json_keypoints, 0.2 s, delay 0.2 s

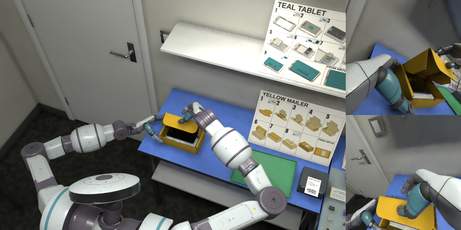R 790 -67 982, -5 65 -76, 99 -6 -11, 41, tips 22 27 153, 30 88 155, 6 89 154. L 771 31 839, -6 -94 -34, -100 6 -1, 119, tips 21 11 152, 30 -137 148, 6 -132 155. Base. Camera -277 -493 2487, 56 25 -79, 34 -94 -6
{"right": {"points": [795.9, -144.9, 1072.8, 759.9, -65.3, 985.1, 820.4, -69.0, 978.1], "thumb": [22.3, 26.8, 153.0], "index": [29.7, 88.0, 154.6], "middle": [5.9, 88.5, 154.5]}, "left": {"points": [777.8, 144.2, 879.5, 701.7, 35.8, 838.6, 840.4, 27.1, 839.4], "thumb": [21.3, 10.8, 151.7], "index": [30.0, -136.7, 148.3], "middle": [5.9, -132.1, 155.2]}, "base": [0.0, 0.0, 0.000]}

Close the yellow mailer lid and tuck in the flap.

{"right": {"points": [799.0, -144.7, 1085.4, 764.0, -65.3, 997.3, 823.1, -68.9, 990.8], "thumb": [17.3, 28.8, 153.0], "index": [29.7, 87.6, 154.7], "middle": [5.9, 88.6, 154.4]}, "left": {"points": [778.6, 143.7, 879.9, 706.6, 35.3, 838.8, 836.4, 27.1, 838.8], "thumb": [21.1, -3.3, 153.7], "index": [30.2, -120.8, 153.3], "middle": [4.9, -113.4, 156.6]}, "base": [0.0, -0.1, 0.000]}
